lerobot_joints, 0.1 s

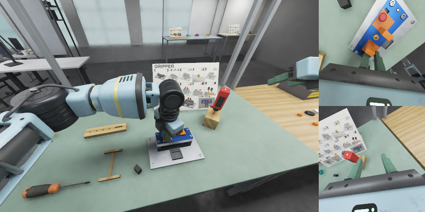R joints 143 79 -91 118 -107 79 -132, 523 -422 313, 71 -11 -70, -15 -99 0, 54. L joints 117 8 -90 93 92 -91 31, 448 -29 104, -2 1 -100, -81 -58 0, 15. Torso joints 419. Base. Head 0 40. Camera 193 0 486, 76 0 -64, 0 -100 0
{"right_j1.pos": 142.8, "right_j2.pos": 78.6, "right_j3.pos": -91.1, "right_j4.pos": 118.0, "right_j5.pos": -106.9, "right_j6.pos": 79.2, "right_j7.pos": -131.9, "right_grip.pos": 49, "left_j1.pos": 116.9, "left_j2.pos": 8.4, "left_j3.pos": -90.0, "left_j4.pos": 93.4, "left_j5.pos": 92.3, "left_j6.pos": -91.1, "left_j7.pos": 30.5, "left_grip.pos": 13, "t1.pos": 418.7, "forward.pos": 0.0, "left.pos": 0.0, "turn_left.pos": 0.0, "pan.pos": 0.0, "tilt.pos": 40.2}

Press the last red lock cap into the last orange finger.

{"right_j1.pos": 142.8, "right_j2.pos": 78.6, "right_j3.pos": -91.1, "right_j4.pos": 118.0, "right_j5.pos": -106.9, "right_j6.pos": 79.2, "right_j7.pos": -131.9, "right_grip.pos": 49, "left_j1.pos": 116.9, "left_j2.pos": 8.4, "left_j3.pos": -89.9, "left_j4.pos": 93.3, "left_j5.pos": 92.4, "left_j6.pos": -91.2, "left_j7.pos": 30.5, "left_grip.pos": 18, "t1.pos": 418.7, "forward.pos": 0.0, "left.pos": 0.0, "turn_left.pos": 0.0, "pan.pos": 0.1, "tilt.pos": 40.2}
